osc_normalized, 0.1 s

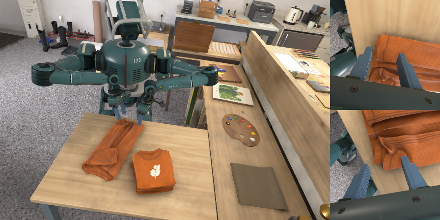R 274 -17 52, 21 23 -95, 91 -40 11, 54. L 316 91 51, 4 -17 -98, 91 -39 11, 43. Base. Camera 1180 35 802, -78 16 -61, 11 99 12

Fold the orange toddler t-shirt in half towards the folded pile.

[0.004, -0.002, -0.044, 0.000, 0.000, 0.000, 0.02, 0.004, -0.003, -0.045, 0.000, 0.000, 0.000, 0.22, 0.000, 0.000, 0.000]
